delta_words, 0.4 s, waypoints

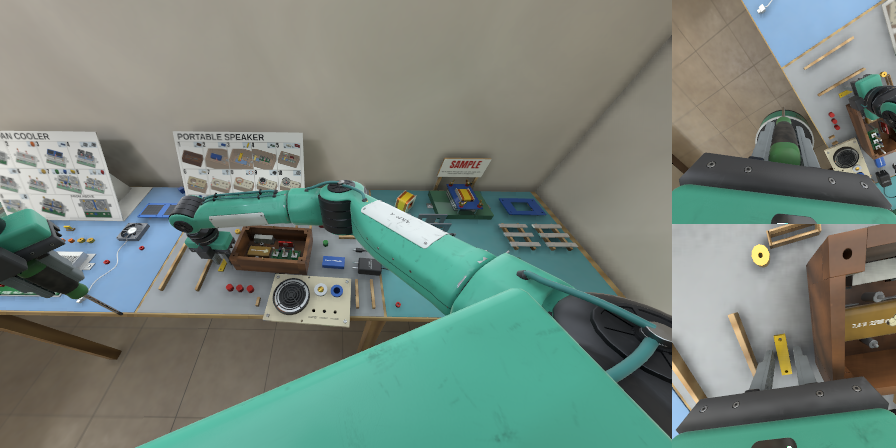R -347 601 374, 1 100 0, 100 -1 -7, 28. L -455 342 172, -3 100 2, 68 1 73, 29. Base. Head -20 49. Camera 614, 0 75 66, 100 0 0

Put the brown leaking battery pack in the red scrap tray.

R right 1 up 78 cw 1 L right 0 close 29 B500500500 E500500
